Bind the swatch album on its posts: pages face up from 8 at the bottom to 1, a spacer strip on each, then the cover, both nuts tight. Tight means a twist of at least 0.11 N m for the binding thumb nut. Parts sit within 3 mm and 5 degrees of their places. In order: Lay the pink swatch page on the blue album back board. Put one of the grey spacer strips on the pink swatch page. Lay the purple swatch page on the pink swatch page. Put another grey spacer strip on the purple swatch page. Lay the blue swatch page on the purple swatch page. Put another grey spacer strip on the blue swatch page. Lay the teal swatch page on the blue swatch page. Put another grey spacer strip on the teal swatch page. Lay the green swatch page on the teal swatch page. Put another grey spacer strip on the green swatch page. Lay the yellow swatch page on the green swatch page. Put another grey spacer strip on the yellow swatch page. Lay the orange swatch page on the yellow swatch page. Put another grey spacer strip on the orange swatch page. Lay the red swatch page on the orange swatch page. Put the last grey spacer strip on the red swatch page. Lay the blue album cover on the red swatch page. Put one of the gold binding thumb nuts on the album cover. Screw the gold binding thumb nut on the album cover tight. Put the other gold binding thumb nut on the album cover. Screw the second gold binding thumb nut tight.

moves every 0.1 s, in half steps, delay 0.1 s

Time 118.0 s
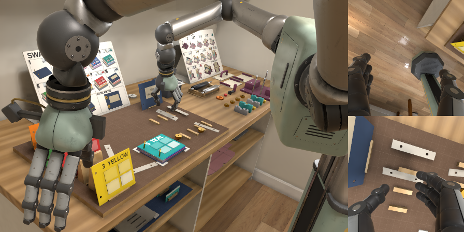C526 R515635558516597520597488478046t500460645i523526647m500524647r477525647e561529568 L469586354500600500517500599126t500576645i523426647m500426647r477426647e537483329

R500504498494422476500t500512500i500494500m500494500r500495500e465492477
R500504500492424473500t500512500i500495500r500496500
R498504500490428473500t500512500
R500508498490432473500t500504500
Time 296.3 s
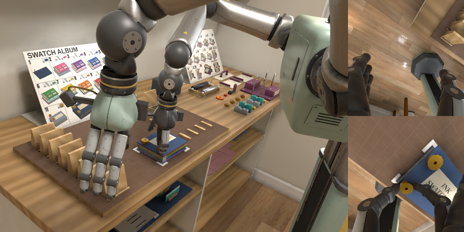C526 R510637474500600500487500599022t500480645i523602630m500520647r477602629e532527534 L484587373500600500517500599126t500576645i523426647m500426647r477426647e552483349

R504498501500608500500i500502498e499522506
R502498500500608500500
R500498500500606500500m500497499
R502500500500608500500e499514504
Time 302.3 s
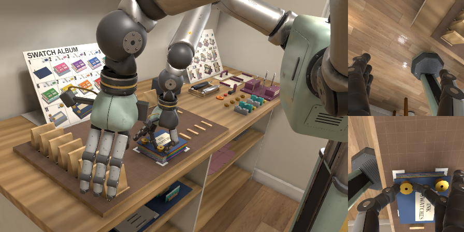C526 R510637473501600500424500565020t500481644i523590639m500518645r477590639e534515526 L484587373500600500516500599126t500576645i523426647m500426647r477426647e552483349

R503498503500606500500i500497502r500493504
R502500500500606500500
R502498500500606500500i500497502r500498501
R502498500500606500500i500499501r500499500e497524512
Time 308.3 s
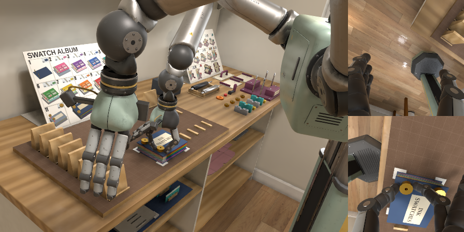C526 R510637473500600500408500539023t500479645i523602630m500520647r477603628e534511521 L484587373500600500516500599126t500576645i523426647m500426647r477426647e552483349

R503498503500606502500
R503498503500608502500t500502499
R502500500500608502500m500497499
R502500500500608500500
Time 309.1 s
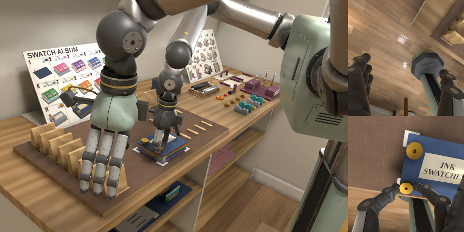C526 R510637474500600500546500589022t500480645i523602630m500519647r477603629e532525532 L484587373500600500516500599126t500576645i523426647m500426647r477426647e552483349

R504500501500610500500
R504498501500608500500m500497500
R502498500500608500500t500503500e498528508
R502498500500610500500
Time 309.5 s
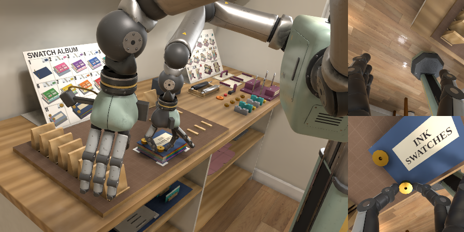C526 R510637474500600500596500527022t500479645i523602630m500519647r477603629e532531535 L484587373500600500516500599126t500576645i523426647m500426647r477426647e552483349

R502498500500608502500m500496499e500514502
R501500502500610502500e500500500
R502498500500608500500t500503499
R504500501500606500500e499498496
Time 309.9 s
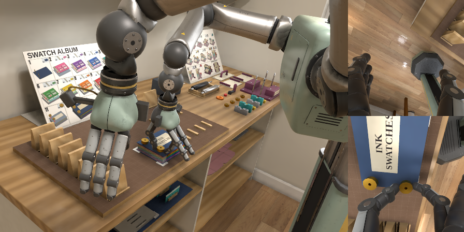C526 R510637473499600501585501447022t500479645i523602630m500519647r477603629e532534536 L484587373500600500516500599126t500576645i523426647m500426647r477426647e552483349

R504500501500608500500
R504498501500608500500e499500496
R503500503500608500500e500498500
R504500501500610502500m500496498e500502500
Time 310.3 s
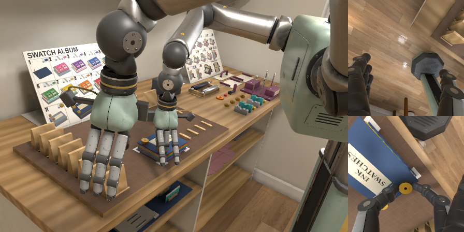C526 R510637473500600501519501402022t500479645i523602630m500519647r477603629e532534536 L484587373500600500516500599126t500576645i523426647m500426647r477426647e552483349

R504498501500608502500t500504498e500502500
R502498500500608500500
R502500500498610500500t500502499m500498499e501510506
R502498500498608501500t500498499m500501499
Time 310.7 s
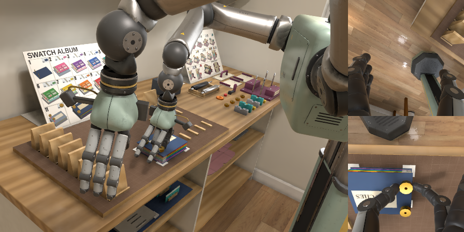C526 R510637473500600501440501420022t500480645i523602630m500519646r477603629e532535536 L484587373500600500516500599126t500576645i523426647m500426647r477426647e552483349

R502498500500588502500t500498499m500502499
R503498503500506500500t500498499m500502499e499496494
R501498502500430500500t500498500m500502500
R502498500500396500500t500498501
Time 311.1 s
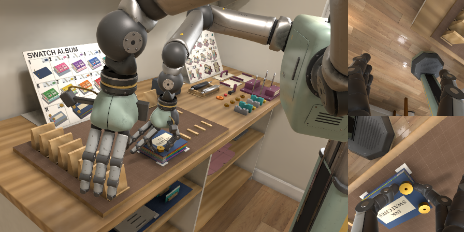C526 R510637473500600500409501458025t500478644i523602630m500521646r477603629e532536537 L484587373500600500516500599126t500576645i523426647m500426647r477426647e552483349

R504498501500392500500m500502501
R501498502500392500500e499472485
R501498502500392500500
R501498502500392500500
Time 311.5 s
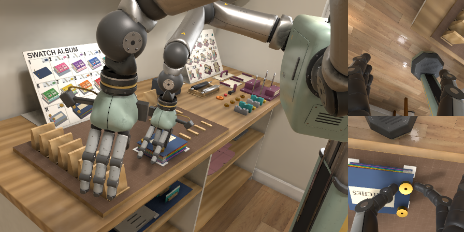C526 R510637473500600501468501405029t500476645i523602630m500523646r477603629e532531535 L484587373500600500516500599126t500576645i523426647m500426647r477426647e552483349

R502498500500392500500e500470482
R502498500500392500500
R502498500500390500500
R504498501500392500500e501474478
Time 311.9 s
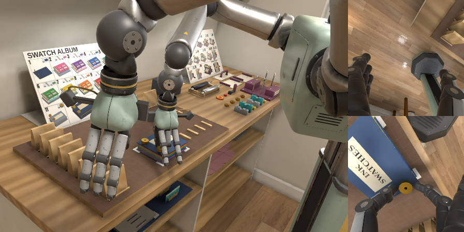C526 R510637473500600501548501413030t500476645i523602630m500523646r477603629e532524531 L484586373500600500516500599126t500576645i523426647m500426647r477426647e552483349

R503498503500390500500
R501498502500392500500e504470476
R501500502500390500500
R504498501500392500500e501488488
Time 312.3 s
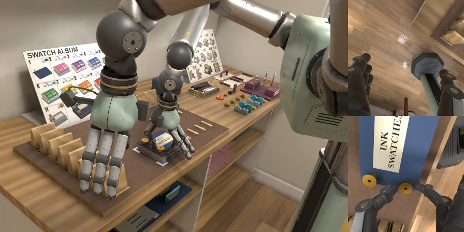C526 R510637473499600501597501477030t500476645i523602630m500523646r477603629e533518527 L484587373500600500516500599126t500576645i523426647m500426647r477426647e552483349

R504498501500392500500
R501500502500392500500e500500500
R501498502500394500500
R501498502500390500500e500502500
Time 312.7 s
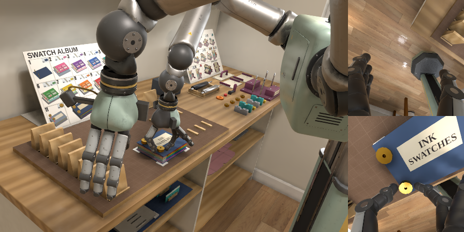C526 R510637473499600500583500556030t500476645i523602630m500523646r477603629e533515525 L484587373500600500516500599126t500576645i523426647m500426647r477426647e552483349

R502498500500392500500e500502502
R503500503500392500500e499508506
R503498503500392500500e499504504
R504498501500392500500e499504504
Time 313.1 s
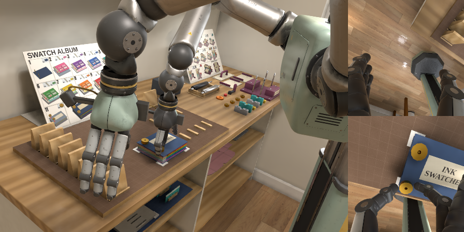C526 R510637474499600500515500599030t500476645i523602630m500523646r477603629e534515525 L484587373500600500516500599126t500576645i523426647m500426647r477426647e552483349

R502498500500392500500e499500496
R502498500500390498500e499500496
R500498500500392500500t500502500i500501499m500498500
R501498502500392500500
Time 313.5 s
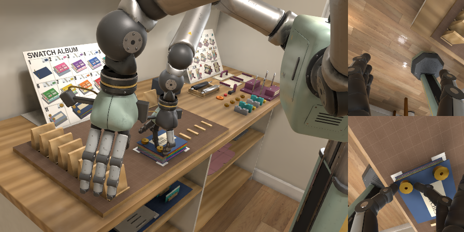C526 R510637473500600500437500577030t500476645i523602630m500523646r477603629e534515525 L484587373500600500516500599126t500576645i523426647m500426647r477426647e552483349

R501498502500402500500t500504499i500500499m500495499r500498502
R501498502500442500500t500501500i500501499m500499500r500499500
hold
Rt500504499i500502498m500495499r500499501
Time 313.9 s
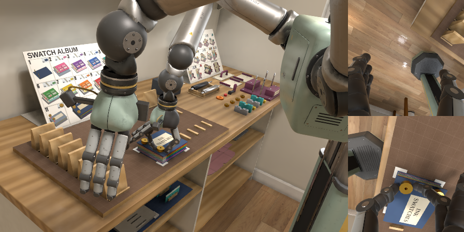C526 R510637473500600500402500522024t500478645i523600632m500520646r477602630e535511521 L484587373500600500516500599126t500576645i523426647m500426647r477426647e552483349

Rt500507498i500499501m500489497r500497503
R502498500500510500500t500501500i500503498m500500501r500501500
R504498501500550500500t500501500i500503497m500498500
R504498501500590500500t500505498i500501499m500492497r500498502
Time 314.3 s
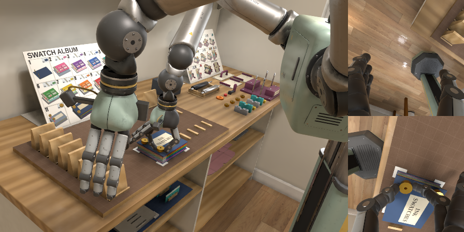C526 R510637473500600500403500524021t500479644i523599632m500518646r477600631e535511522 L484587373500600500516500599126t500576645i523426647m500426647r477426647e552483349

R504500501500608502500t500509497i500496503m500486494r500494505
R504500501500608502500i500494505r500493506
R504498501500606500500i500494505m500486495r500493505
R502498500500610500500i500496503r500494505e496526517
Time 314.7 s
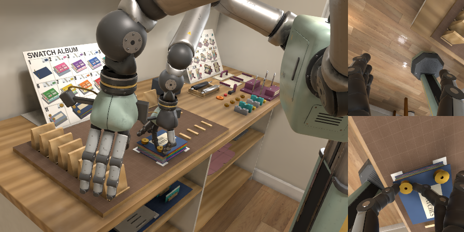C526 R510637473500600500445500583020t500480644i523595636m500518646r477597634e533517527 L484587373500600500516500599126t500576645i523426647m500426647r477426647e552483349

R502500500500610502500i500497502r500493505
R502500500500608502500i500497502r500493504
R502498500500608500500
R502498500500610500500i500498501r500496502
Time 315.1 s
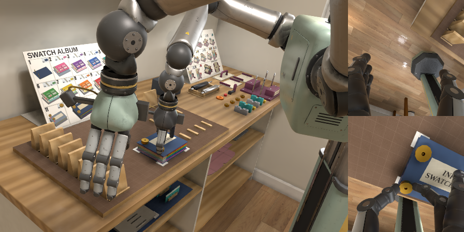C526 R510637474499600500525500597020t500480644i523590639m500518646r477589640e532523531 L484587373500600500516500599126t500576645i523426647m500426647r477426647e552483349

R502498500500608502500i500498501r500494503e498526510
R502498500500608502500i500498501r500494503
R502498500500608500500i500496502
R502498500500608500500r500496502
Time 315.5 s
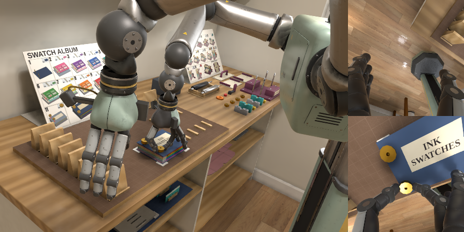C526 R510637474499600500589501546020t500480644i523587641m500518646r477582643e532530534 L484587373500600500516500599126t500576645i523426647m500426647r477426647e552483349

R502500500500610500500i500496502r500497501e499526506
R502498500500610502500i500496502e500508502
R502498500500608502500e500500500
R502498500500608500500i500497502e499502496
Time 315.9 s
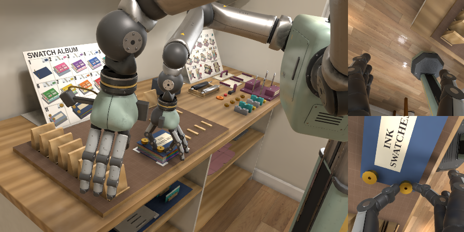C526 R510637473500600501594501466020t500480644i523583643m500518646r477578645e532534536 L484587373500600500516500599126t500576645i523426647m500426647r477426647e552483349

R502498500500608500500e499498496
R502498500500606500500
R501498502500608500500i500500499m500487496e500500500
R501498502500610502500e500500500
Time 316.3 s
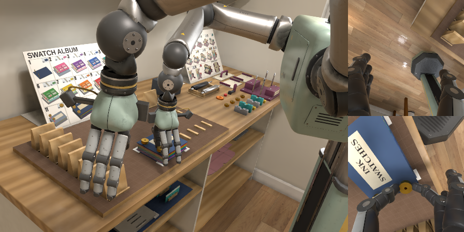C526 R510637473500600501539501408020t500480644i523580645m500517646r477578645e532535536 L484587373500600500516500599126t500576645i523426647m500426647r477426647e552483349

R503498503500608502500e500494498
R504498501500608500500i500498501e500500502
R504498501500610500500m500489496e500506502
R504498501500608500500t500505498i500498501m500492497e500498500
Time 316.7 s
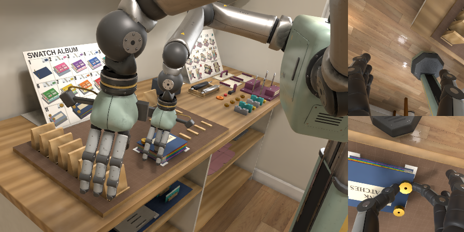C526 R510637473500600501458501409020t500480644i523580644m500517646r477578645e532534536 L484587373500600500516500599126t500576645i523426647m500426647r477426647e552483349

R504498501500608502500t500502499i500501499m500498499
R504498501500590502500t500499500i500502499m500501500
R501498502500514500500e500502502
R501500502500434498500t500499500
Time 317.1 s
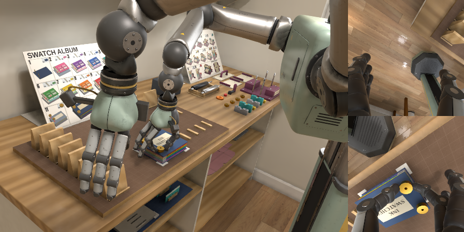C526 R510637473500600501407500464022t500479644i523579644m500519646r477578645e532536537 L484587373500600500516500599126t500576645i523426647m500426647r477426647e552483349

R502498500500402500500t500499500m500501500
R504498501500396500500t500497500m500502500e499474487
R503498503500398500500
R501498502500398500500e500472484
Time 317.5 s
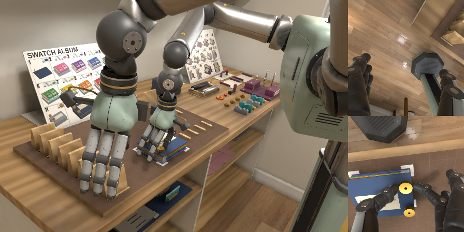C526 R510637473500600501445501416025t500478644i523581644m500520646r477578645e532532535 L484587373500600500516500599126t500576645i523426647m500426647r477426647e552483349

R501500502500396500500i500508496m500501500r500509495
R502498500500400500500i500514492m500501500r500517491
R502498500500398500500i500515491m500501500e501472480
R501498502500398498500i500512491m500501500r500513492
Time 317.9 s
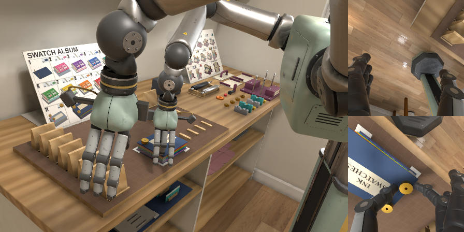C526 R510637473500600501520501402028t500476644i523587641m500522646r477586641e532526532 L484587373500600500516500599126t500576645i523426647m500426647r477426647e552483349

R501498502500398498500i500509493r500509493
R502498500500398500500i500504496r500507494e503474480
R504498501500398500500
R504498501500398500500i500503497e503472478
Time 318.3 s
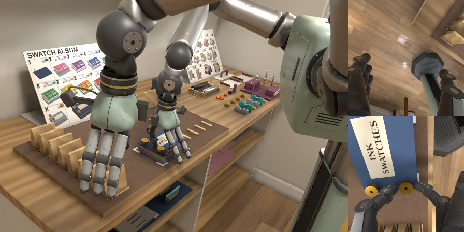C526 R510637473500600501583501444029t500476644i523599632m500522647r477600632e533519528 L484587373500600500516500599126t500576645i523426647m500426647r477426647e552483349

R501498502498398500500r500503497e502486490
R500498502498398500500i500502498
R501500502500398500500e500504502
R502498500500396500500
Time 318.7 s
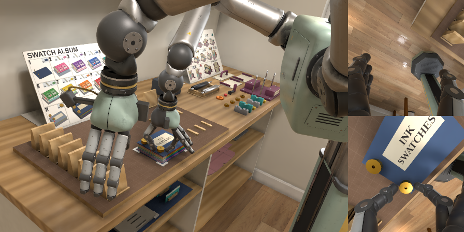C526 R510637474500600500598500519029t500476644i523602630m500523647r477600631e534515525 L484587373500600500516500599126t500576645i523426647m500426647r477426647e552483349

R504498501500396500500e498504500
R504498499500400500500
R504500501500400500500e500498498
R501498502500398500500e500502502
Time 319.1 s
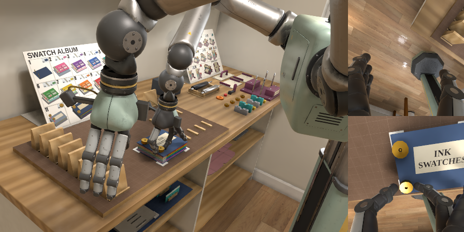C526 R510637473500600500556500583029t500476644i523602629m500523647r477600631e534515525 L484586373500600500516500599126t500576645i523426647m500426647r477426647e552483349

R501498502500398500500e499508506
R501498502500398500500t500501500m500498500r500502498
R503500503500398500500t500504500m500495500e500502502
R504498501500408500500e499506506
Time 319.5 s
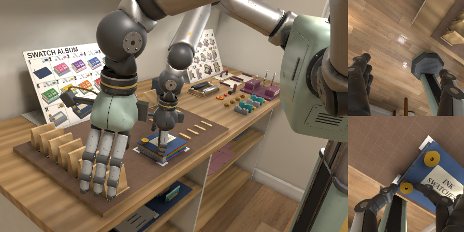C526 R510637473500600500482500598029t500476644i523602629m500522647r477600631e534514525 L484587373500600500516500599126t500576645i523426647m500426647r477426647e552483349

R503500503500444500500m500496500r500503497
Rt500504501m500501500
R502498500t500502499i500499501m500495498r500503497
Rt500505498i500497503m500489496r500500499
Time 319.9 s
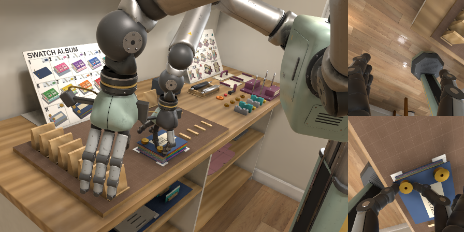C526 R510637474500600500441500581022t500479645i523602629m500519647r477599632e534515525 L484587373500600500516500599126t500576645i523426647m500426647r477426647e552483349

R502498500500510500500t500508497i500495504m500483494r500497502
R502498500498550500500t500512495i500494505m500479491r500495504
R502498500498590500500i500494505m500479491r500496503
R502498500500606500500t500513495i500494505m500478491r500497502
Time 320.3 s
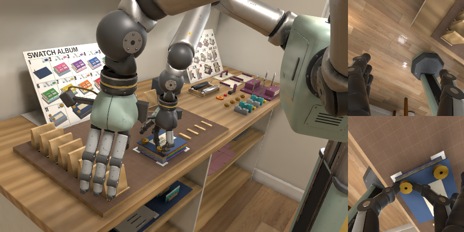C526 R510637474500600500456500590019t500481644i523598633m500517646r477593637e533516527 L484587373500600500516500599126t500576645i523426647m500426647r477426647e552483349

R502496500500608502500i500493505r500498501
R502496500500608502500i500493504e497526514
R502498500500608500500i500493504r500501499
R501498502500610500500i500493504
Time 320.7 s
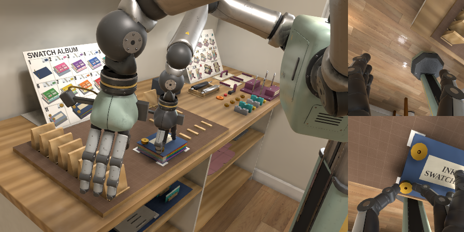C526 R510637474499600500535501594018t500481644i523590638m500517646r477586642e533523531 L484587373500600500516500599126t500576645i523426647m500426647r477426647e552483349

R501498502500608500500i500493504
R501498502500610500500i500493504
R502496500500610502500i500493503e499524506
R502496500500608502500
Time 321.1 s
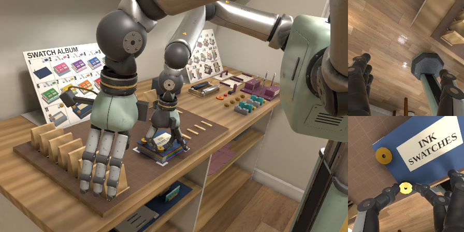C526 R510637474500600500593500537018t500481644i523582643m500517646r477584643e532530534 L484587373500600500516500599126t500576645i523426647m500426647r477426647e552483349

R502498500500608500500
R504498501500610500500e498518500
R503498503500604500500e499500496
R502498500500586500500
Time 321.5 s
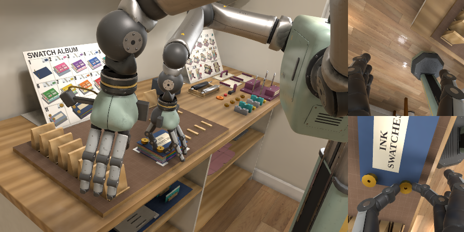C526 R510637474500600501590501457018t500481644i523577645m500517646r477584643e532534536 L484586373500600500516500599126t500576645i523426647m500426647r477426647e552483349

R502498500500566500500
R502496500500560502500e499494494
R504498501500558502500e499486494
R504498501500556500500
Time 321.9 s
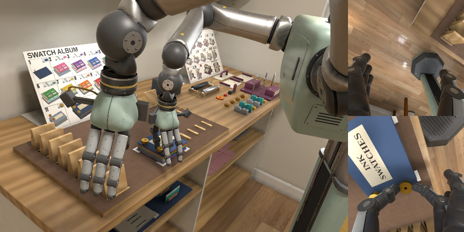C526 R510637473500600501552501415018t500481644i523577645m500517646r477584643e532534536 L484587373500600500516500599126t500576645i523426647m500426647r477426647e552483349

R503498503500558500500
R503496503500558500500e500504500
R503496503500558500500e499488494
R502496500500556500500
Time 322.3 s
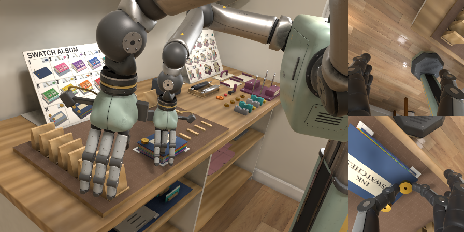C526 R510637473500600501510501401018t500481644i523577645m500517646r477584643e532535536 L484587373500600500516500599126t500576645i523426647m500426647r477426647e552483349

R502496500500556502500e500506500
R502498500500558502500
R502498500500558500500e499496496
R503498503500558500500e499486494
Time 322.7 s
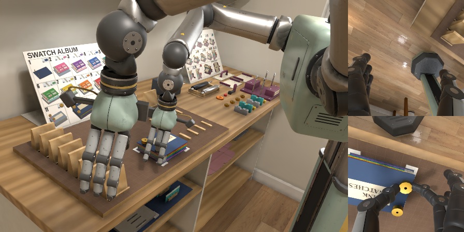C526 R510637473500600501467501405018t500480644i523577645m500516646r477584643e532535536 L484587373500600500516500599126t500576645i523426647m500426647r477426647e552483349

R503496503500558500500
R503496503500558500500
R504496501500558500500e500508502
R502496500500558502500e499488494
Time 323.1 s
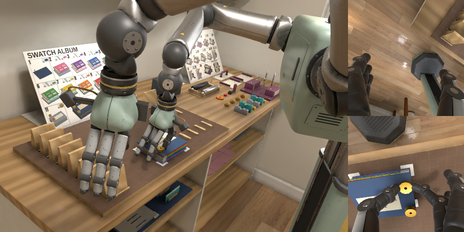C526 R510637473501600501430501429018t500481644i523577645m500517646r477584643e532535537 L484587373500600500516500599126t500576645i523426647m500426647r477426647e552483349

R502498500500558502500
R502496500500558500500
R503496503500554500500e500510500
R503496503500532500500
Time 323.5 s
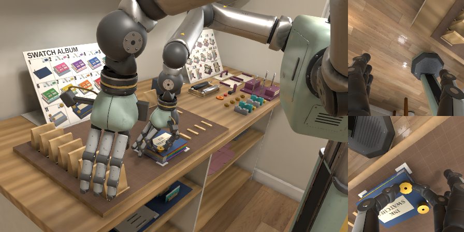C526 R510637473500600501406501466018t500481644i523577645m500517646r477584643e532535537 L484587373500600500516500599126t500576645i523426647m500426647r477426647e552483349

hold
R502498500
hold
hold
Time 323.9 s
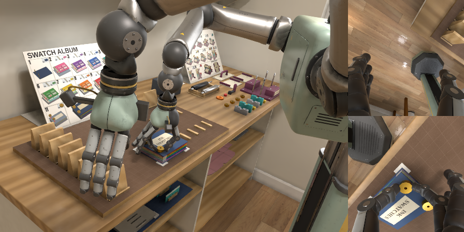C526 R510637473501600501402501479018t500481644i523577645m500517646r477584643e532535537 L484587373500600500516500599126t500576645i523426647m500426647r477426647e552483349

Rt500510497m500485495r500503498
Rt500503499m500496499r500501499
Rt500499500m500501500r500501500
hold
Rt500499500
Rt500499500m500500499
Rt500497500i500505498m500504500r500504498
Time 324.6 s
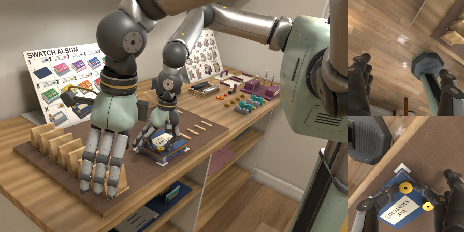C526 R510637473501600501402501479022t500479645i523577645m500519647r477584643e532535537 L484587373500600500516500599126t500576645i523426647m500426647r477426647e552483349

Rt500497500m500504500
Ri500505498r500503498
Rt500499500i500512493r500507495
R503498503500490500500i500515491r500509494
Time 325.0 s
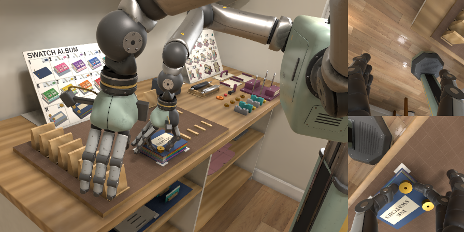C526 R510637473501600501402501479029t500476645i523582643m500522647r477586642e532535537 L484587373500600500516500599126t500576645i523426647m500426647r477426647e552483349

R503498503500454500500i500515490r500514490
R502498500500418500500i500511492r500510492
R502498499500404500500i500507494r500507494e499476489
R502498499500400500500
